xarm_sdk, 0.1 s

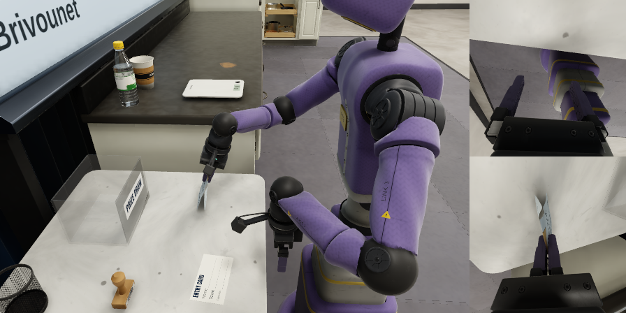R 433 -60 837, 31 2 -95, 95 5 31, 2. L 235 172 807, 0 0 -100, 0 -100 0, 68. Camera 298 674 1401, 6 -83 -55, -100 -7 -1
right.set_servo_cartesian([433.0, -60.2, 837.3, 161.9, 0.0, 92.9])
right.set_gripper_position(22)
left.set_servo_cartesian([234.5, 171.5, 806.5, 180.0, 0.1, 0.0])
left.set_gripper_position(850)

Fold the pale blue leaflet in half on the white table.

right.set_servo_cartesian([429.7, -60.1, 827.7, 160.6, -0.1, 92.9])
right.set_gripper_position(0)
left.set_servo_cartesian([234.5, 171.7, 806.4, 180.0, 0.1, 0.0])
